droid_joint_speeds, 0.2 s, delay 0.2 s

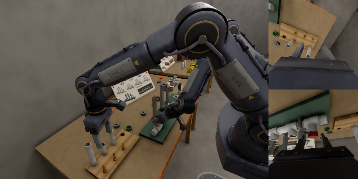R joints -58 70 -12 100 -84 42 141, 465 84 107, 68 -19 -71, 26 97 0, 52. L joints 10 35 -15 73 -11 66 0, 522 420 242, 0 0 -100, -31 95 0, 68. Torso joints 593. Base. Camera 182 667 628, 53 -72 -45, -83 -55 -9

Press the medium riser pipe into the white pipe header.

[0.16, -0.61, 0.05, 0.41, 0.22, -0.06, -0.38, 0.52, -0.24, 0.29, 0.06, -0.35, 0.01, 0.17, 0.24, 0.55, 0.000, 0.000, 0.000, 0.00]
